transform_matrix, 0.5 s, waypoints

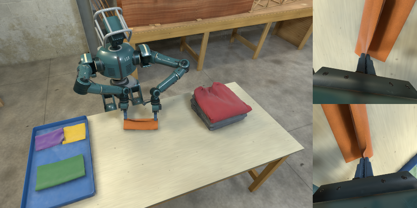R 365 -42 880, 39 -12 -91, 87 -27 41, 2. L 441 168 864, 39 -12 -91, -87 27 -41, 3. Base. Camera 1325 -137 1938, -67 24 -70, 33 94 0
right matrix: 0.294 0.873 0.390 0.365 0.956 -0.267 -0.122 -0.042 -0.003 0.409 -0.913 0.880; gripper: 0.002
left matrix: -0.294 -0.874 0.388 0.441 -0.956 0.268 -0.120 0.168 0.001 -0.406 -0.914 0.864; gripper: 0.003
base: 0.000 0.000 0.000

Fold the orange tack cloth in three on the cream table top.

right matrix: 0.303 0.850 0.431 0.346 0.953 -0.269 -0.139 -0.035 -0.002 0.453 -0.892 0.850; gripper: 0.005
left matrix: -0.295 -0.851 0.434 0.426 -0.955 0.264 -0.132 0.173 -0.003 -0.453 -0.891 0.846; gripper: 0.002
